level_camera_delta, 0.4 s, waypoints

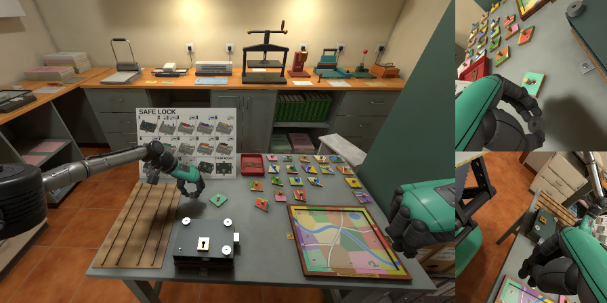R 289 313 155, 0 100 0, -100 0 8, 0, tips 16 60 117, 22 45 123, 5 40 120, -10 42 58, -22 41 53. L -134 549 473, 0 100 0, -99 0 -11, 17, tips 15 -29 124, 24 -60 126, 6 -62 125, -10 -42 57, -22 -41 52. Base. Head 6 34. Camera 1395, 0 60 80, 100 1 0

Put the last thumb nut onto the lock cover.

R500500500t501499501i499497499m500502502r499500500l500500499 L500482499500477499485t500492498i499504499m500505498r500499499l500500500 B500500500
